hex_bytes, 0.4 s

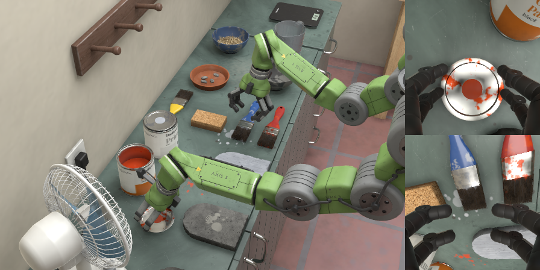R 140 1043 1293, -19 98 -7, 82 12 -56, 46, tips 19 -31 131, 18 30 130, -18 31 131, -18 -31 131. L -141 1108 941, -31 93 21, 56 0 83, 64, tips 18 40 147, 18 -40 147, -18 -49 147, -18 49 147. Camera 1133, 0 66 75, 100 0 0

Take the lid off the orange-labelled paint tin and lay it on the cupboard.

C769858876F391B657A2C8008008008008008008008008008008008008008008008008008007DD800800800800800800800800800800800800
